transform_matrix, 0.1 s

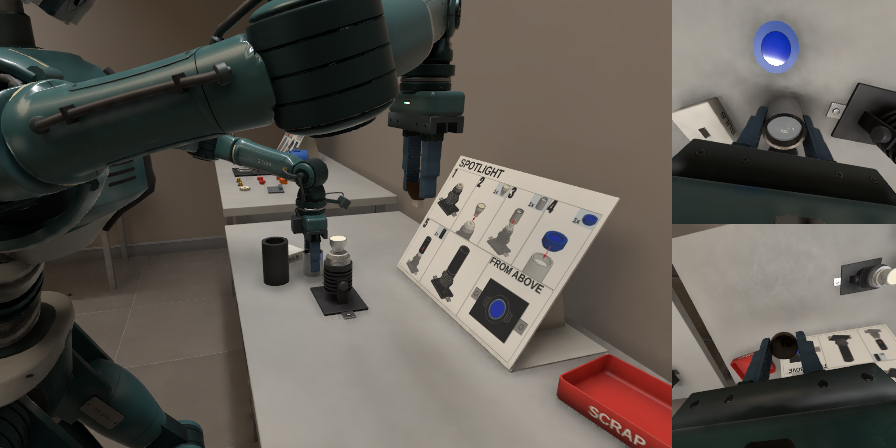R 504 -181 292, 0 0 -100, 0 100 0, 34. L 470 223 28, 0 0 -100, -6 -100 0, 47. Base. Camera 209 -683 419, 32 90 -30, 94 -33 0
right matrix: -1.000 0.001 -0.001 0.504 0.001 1.000 0.000 -0.181 0.001 0.000 -1.000 0.292; gripper: 0.034
left matrix: 0.998 -0.057 0.001 0.470 -0.057 -0.998 -0.002 0.223 0.001 0.002 -1.000 0.028; gripper: 0.047
base: 0.000 0.000 0.000

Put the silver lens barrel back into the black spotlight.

right matrix: -1.000 0.002 0.000 0.504 0.002 1.000 0.001 -0.181 0.000 0.001 -1.000 0.292; gripper: 0.028
left matrix: 0.998 -0.056 0.002 0.470 -0.056 -0.998 -0.003 0.222 0.002 0.003 -1.000 0.041; gripper: 0.041
